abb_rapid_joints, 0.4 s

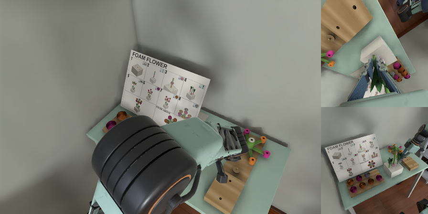R joints 28 19 16 120 32 41 -103, 471 11 125, 18 40 -90, -91 42 0, 12. Torso joints 229. Base. Camera 84 -157 842, 53 43 -73, 58 -81 -6
MoveAbsJ [28.3,18.8,15.9,120.2,32.0,40.8,-102.8], vmax, fine, tool0;
g_MoveTo 11.6;
Set_torso [229.3];
Set_base [0.0,0.0,0.0];

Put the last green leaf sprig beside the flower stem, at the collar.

MoveAbsJ [28.5,20.2,16.2,120.7,32.5,39.2,-103.8], vmax, fine, tool0;
g_MoveTo 0.0;
Set_base [0.1,0.0,0.0];
